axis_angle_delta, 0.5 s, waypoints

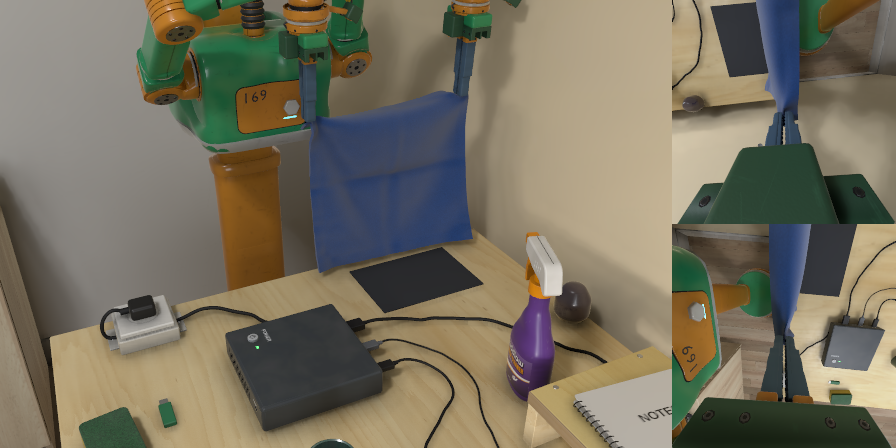R 277 15 1048, -6 0 -100, 100 -1 -6, 3. L 278 308 1048, -7 0 -100, -100 0 7, 3. Camera 1252 -361 1420, -80 35 -49, 41 91 -2

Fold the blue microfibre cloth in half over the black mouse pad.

right position: 4.6 -0.1 -2.7; rotation: 0.04 -1.00 0.01 2.1; gripper: 0.4
left position: 4.7 0.0 -2.7; rotation: 0.18 -0.97 -0.16 1.9; gripper: 0.4
